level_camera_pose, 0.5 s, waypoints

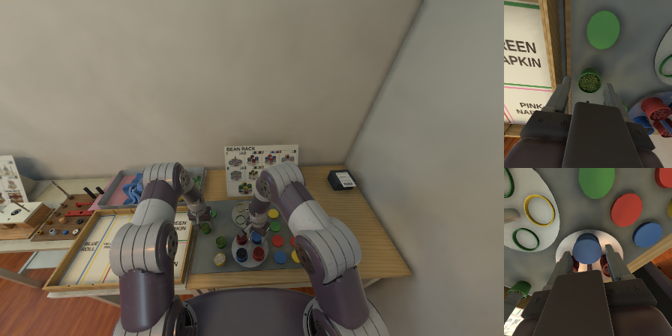R 26 795 385, 0 100 0, 80 0 -60, 64. L -233 797 438, 0 100 0, 100 0 -3, 62. Base. Camera 866, 0 69 72, 100 0 0
R507699346500600500580500440064 L442699360500600500600500497062 B500500500

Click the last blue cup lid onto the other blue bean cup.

R523694333500600500580500440067 L442699359500600500600500497062
